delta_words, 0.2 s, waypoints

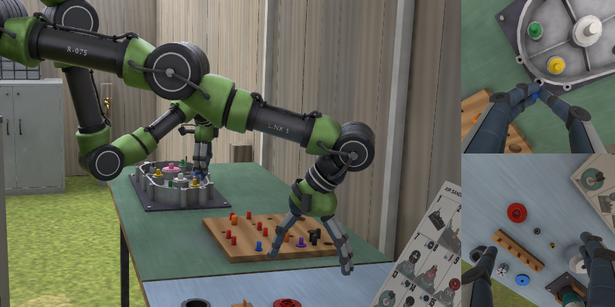R 160 434 1145, 0 100 -1, 90 0 -44, 126, tips 0 -75 146, 12 74 147, -12 74 147. L -72 447 1927, -3 100 -7, 31 7 95, 0, tips 0 8 145, 12 -6 146, -12 -10 147. Base. Camera 567, 1 20 98, 100 -3 0

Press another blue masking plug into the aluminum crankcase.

R right 0 L down 10 away 3 ccw 1t500497499i500502499m500504499 B500500500
